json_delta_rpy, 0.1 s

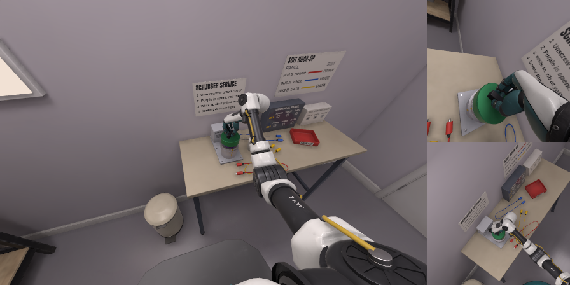R 606 -262 169, 0 0 -100, 67 74 0, 10, tips 16 34 124, 20 59 126, 4 58 125, -13 56 122, -28 55 110. Base. Camera 78 -26 658, 69 -19 -70, -27 -96 0

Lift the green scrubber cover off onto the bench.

{"arm": {"position": {"x": 0.5, "y": 6.5, "z": 0.4}, "rotation": {"roll": -0.2, "pitch": 0.1, "yaw": -0.2}, "grip": 0.00}}
